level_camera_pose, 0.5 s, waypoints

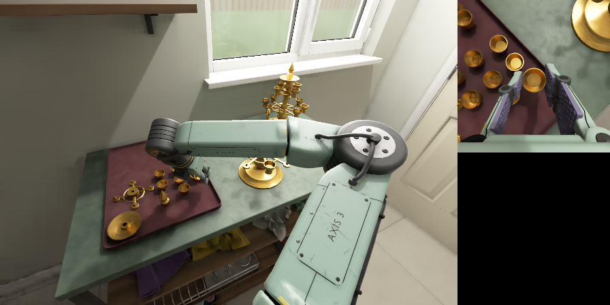R -96 440 444, 15 87 46, 95 0 -32, 35. Base. Camera 521, 0 62 79, 100 0 0
R476610361515587546595500468035 B500500500

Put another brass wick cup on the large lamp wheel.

R501594364514588546595500470026
